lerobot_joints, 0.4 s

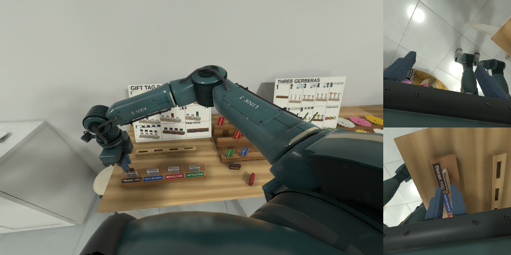R joints 94 4 -105 81 -82 76 8, 445 51 115, -2 1 -100, 92 -38 -2, 15. L joints 85 85 -75 120 94 -98 36, 352 378 213, 0 0 -100, 0 -100 0, 110. Torso joints 380. Base. Head -28 42. Camera 103 -39 535, 65 -35 -67, -47 -88 0
{"right_j1.pos": 93.9, "right_j2.pos": 3.8, "right_j3.pos": -104.6, "right_j4.pos": 81.0, "right_j5.pos": -82.3, "right_j6.pos": 76.3, "right_j7.pos": 8.3, "right_grip.pos": 14, "left_j1.pos": 84.8, "left_j2.pos": 84.6, "left_j3.pos": -75.4, "left_j4.pos": 120.1, "left_j5.pos": 94.4, "left_j6.pos": -98.2, "left_j7.pos": 35.8, "left_grip.pos": 100, "t1.pos": 380.0, "forward.pos": 0.0, "left.pos": 0.0, "turn_left.pos": 0.0, "pan.pos": -28.1, "tilt.pos": 42.1}

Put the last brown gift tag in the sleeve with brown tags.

{"right_j1.pos": 95.8, "right_j2.pos": 16.0, "right_j3.pos": -105.3, "right_j4.pos": 91.2, "right_j5.pos": -83.2, "right_j6.pos": 76.1, "right_j7.pos": 6.1, "right_grip.pos": 17, "left_j1.pos": 84.8, "left_j2.pos": 84.6, "left_j3.pos": -75.4, "left_j4.pos": 120.0, "left_j5.pos": 94.4, "left_j6.pos": -98.2, "left_j7.pos": 35.8, "left_grip.pos": 100, "t1.pos": 380.0, "forward.pos": -0.1, "left.pos": 0.0, "turn_left.pos": 0.0, "pan.pos": -28.1, "tilt.pos": 42.1}
